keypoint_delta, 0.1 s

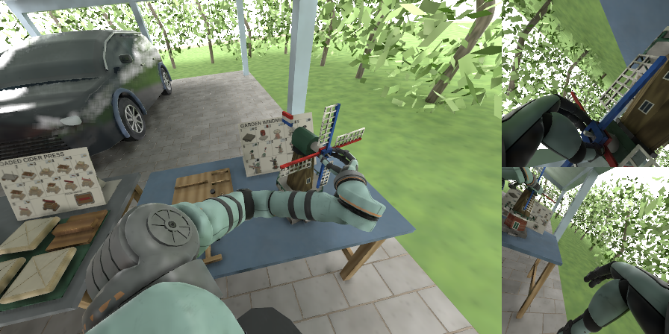R 500 426 -225, -8 91 40, 41 -34 85, 75, tips 13 -4 105, 18 83 105, 4 83 105. L 204 314 402, -41 0 91, -91 -3 -41, 27, tips 13 -16 105, 18 -56 105, 4 -56 105. Base. Head 48 36. Camera 667, -6 65 76, 100 9 0

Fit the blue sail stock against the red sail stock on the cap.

R500500500498501496502498504t500500500i500499500m500500500 L499500505513501506485500494t499483496i500509497m500506498 B500500500 E499500
